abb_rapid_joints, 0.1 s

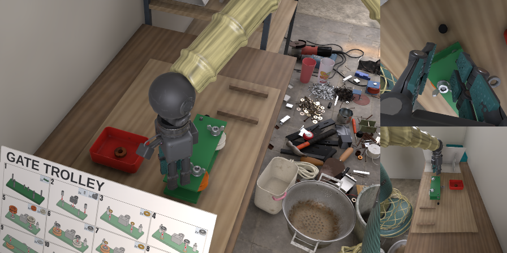R joints 132 3 62 99 -48 -65 23, 610 200 118, 0 -1 -100, 79 -61 0, 34. Torso joints 412. Camera 287 699 875, 35 -61 -72, -86 -50 1
MoveAbsJ [131.6,3.5,61.5,99.5,-48.4,-65.3,22.7], vmax, fine, tool0;
g_MoveTo 34.0;
Set_torso [412.0];

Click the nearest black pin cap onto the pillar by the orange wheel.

MoveAbsJ [127.2,2.6,64.4,97.1,-52.7,-67.4,6.5], vmax, fine, tool0;
g_MoveTo 35.9;
